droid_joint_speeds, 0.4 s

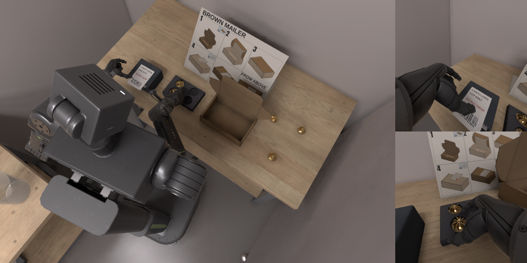R joints 3 -2 -49 92 -43 -61 116, 460 74 41, 46 52 -72, 74 -67 0, 39, tips 13 4 104, 12 75 105, 6 36 62, -9 34 55, -18 33 49. L joints -24 28 3 137 5 -59 85, 421 262 161, 52 -46 -72, -67 -74 0, 43, tips 12 -2 105, 13 -77 106, 6 -37 62, -8 -34 55, -18 -33 50. Torso joints 856. Base. Camera -21 -294 1200, 29 15 -95, 43 -90 -1

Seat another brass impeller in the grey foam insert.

[-0.13, 0.25, 0.11, 0.66, 0.17, -0.32, -0.26, 0.51, 0.000, 0.000, 0.000, 0.000, 0.000, 0.000, 0.000, 0.000, 0.000, 0.000, 0.000, 0.000, 0.000, 0.000, 0.000, 0.00, 0.00, 0.00, 0.00, -0.01, 0.00, 0.00, 0.47, 0.000, 0.000, 0.000, 0.000, 0.000, 0.000, 0.000, 0.000, 0.000, 0.000, 0.000, 0.000, 0.000, 0.000, 0.000, 0.000, 0.000, 0.000, 0.000]
